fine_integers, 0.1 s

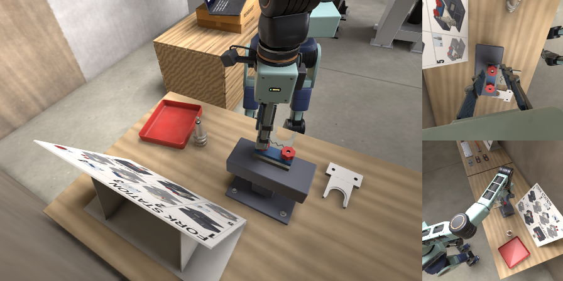R 658 -124 208, 0 -2 -100, -100 1 0, 46. Camera 1001 -170 579, -63 -13 -76, -13 99 -7
65811,-12354,20755,22050,-22179,218,4614

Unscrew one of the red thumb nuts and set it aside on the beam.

66217,-12027,20874,21921,-22536,116,4557
